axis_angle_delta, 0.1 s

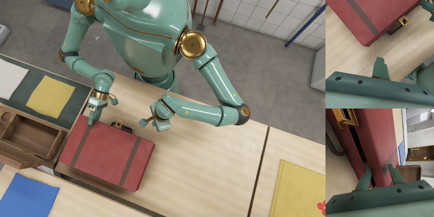R 499 -52 104, 87 8 -49, 49 4 87, 49. L 392 228 193, 18 -18 -97, -71 -70 0, 0. Base. Camera 552 346 1060, -26 -13 -96, -46 89 0

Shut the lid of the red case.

right position: -0.4 -0.1 -0.2; gripper: 4.9
left position: 0.0 0.0 0.0; gripper: 0.0
base: 0.0 0.0 0.0
